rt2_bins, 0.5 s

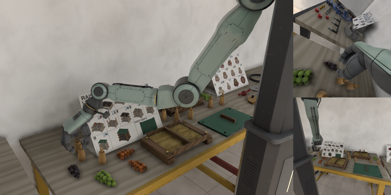R 425 520 121, 4 -3 -100, 11 99 -3, 30, tips 20 31 148, 30 81 150, 9 80 150, -14 48 79. Base. Camera -543 754 782, 79 -46 -41, -50 -87 1

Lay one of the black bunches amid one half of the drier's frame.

0 129 149 109 129 128 158 189 128 128 128 128 128 128 128 128 128 128 128 128 128 128 128
